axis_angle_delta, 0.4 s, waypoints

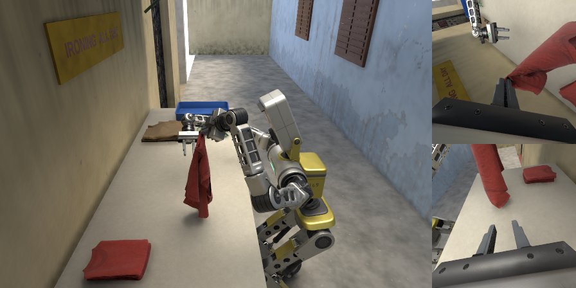R 520 -136 196, -5 83 -56, 99 10 6, 34. L 437 155 452, 53 -67 -52, 22 70 -68, 3. Base. Camera 428 1203 923, -3 -89 -45, -100 4 -1

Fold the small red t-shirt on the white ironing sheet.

right position: -0.9 2.1 2.2; rotation: 0.78 0.51 0.37 9.6; gripper: 4.4
left position: -2.7 -1.6 5.4; rotation: -0.79 0.41 -0.46 12.2; gripper: 0.5
base: 0.0 0.0 0.0
